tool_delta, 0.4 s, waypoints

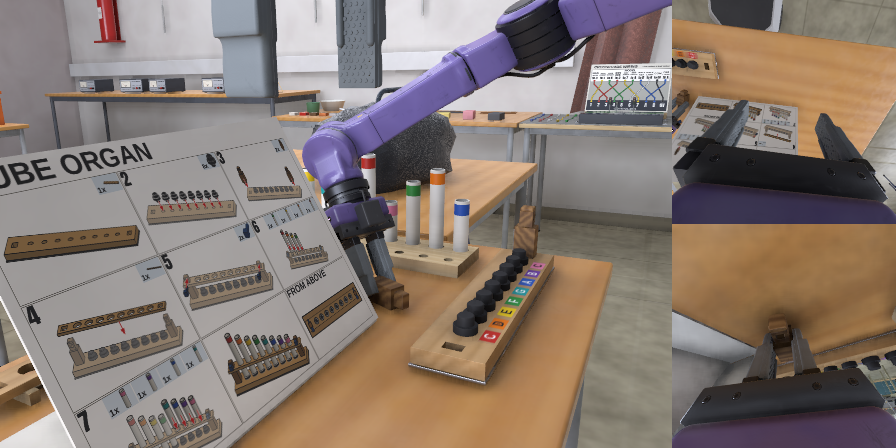R 53 306 773, 29 87 -40, 81 0 59, 25. L -14 3 339, 0 100 0, -56 0 -83, 94. Base. Camera 330, -1 27 96, 100 2 0

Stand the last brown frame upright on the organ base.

R482501472500501500475 L500500500 B500500500
